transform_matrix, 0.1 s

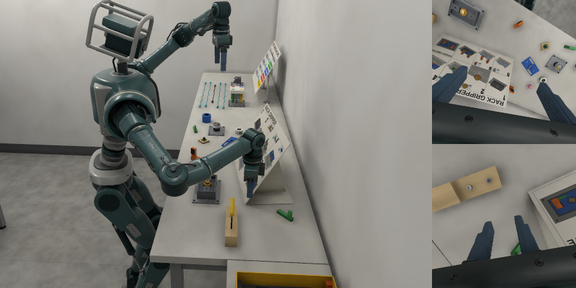R 452 -392 109, 0 1 -100, 33 94 1, 34. L 417 4 469, 0 0 -100, 0 100 0, 110. Base. Camera 107 -1448 851, 18 87 -45, 98 -19 2
right matrix: -0.944 0.330 0.002 0.452 0.330 0.944 0.005 -0.392 0.000 0.006 -1.000 0.109; gripper: 0.034
left matrix: -1.000 -0.002 0.001 0.417 -0.002 1.000 0.000 0.004 -0.001 0.000 -1.000 0.469; gripper: 0.110
base: 0.000 0.000 0.000

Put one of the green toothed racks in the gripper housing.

right matrix: -0.740 0.672 0.004 0.473 0.672 0.740 0.005 -0.405 0.000 0.007 -1.000 0.111
